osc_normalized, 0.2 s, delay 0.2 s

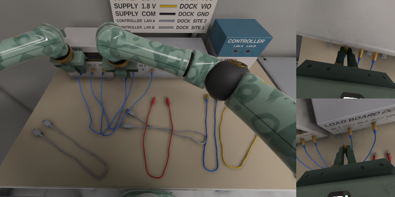R 554 89 92, 40 -1 -92, 1 -100 1, 11. L 610 296 64, 40 1 -91, -1 -100 -2, 11. Base. Head 0 54. Camera 152 0 472, 59 0 -80, 0 -100 0

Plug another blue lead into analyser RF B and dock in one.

[0.000, 0.000, 0.000, 0.000, 0.000, 0.000, 0.99, 0.000, 0.000, 0.000, 0.001, 0.003, 0.000, 0.59, 0.000, 0.000, 0.000, 0.000, 0.000]
